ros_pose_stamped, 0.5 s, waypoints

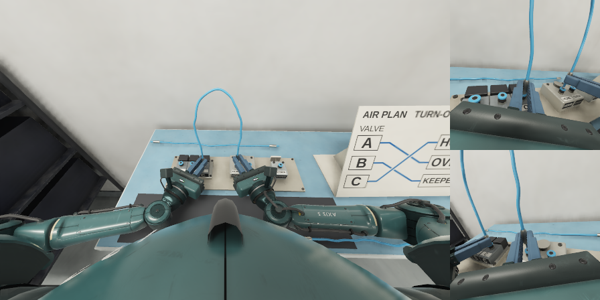R 429 -45 92, 91 41 -6, 41 -91 0, 10. L 431 81 74, 89 -44 -7, -44 -90 -1, 10. Base. Head 0 48. Camera 109 0 497, 67 0 -74, 0 -100 0
right_pose: {position: {x: 0.4291, y: -0.0447, z: 0.0921}, orientation: {x: -0.712, y: -0.150, z: -0.671, w: 0.144}}
right_gripper: {position: 0.0104}
left_pose: {position: {x: 0.4313, y: 0.0815, z: 0.0741}, orientation: {x: 0.713, y: -0.168, z: 0.663, w: 0.152}}
left_gripper: {position: 0.0103}
base: {forward: 0.0000, left: 0.0000, turn_left: 0.000}
head: {pan: 0.001, tilt: 0.838}

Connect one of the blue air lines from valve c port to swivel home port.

right_pose: {position: {x: 0.4291, y: -0.0427, z: 0.0901}, orientation: {x: -0.711, y: -0.153, z: -0.671, w: 0.146}}
right_gripper: {position: 0.0000}
left_pose: {position: {x: 0.4293, y: 0.0815, z: 0.0721}, orientation: {x: 0.708, y: -0.167, z: 0.669, w: 0.154}}
left_gripper: {position: 0.0000}
base: {forward: 0.0000, left: 0.0001, turn_left: 0.001}
